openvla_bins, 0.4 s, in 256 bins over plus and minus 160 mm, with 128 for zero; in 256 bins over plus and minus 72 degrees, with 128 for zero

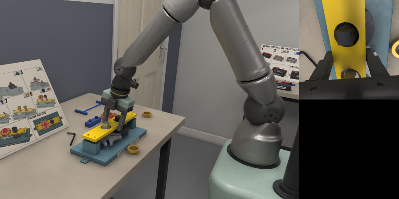R -138 90 980, -25 88 40, 86 39 -34, 56. Camera 1360, 8 -94 -33

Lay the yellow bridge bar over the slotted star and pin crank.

128 130 129 128 128 128 107
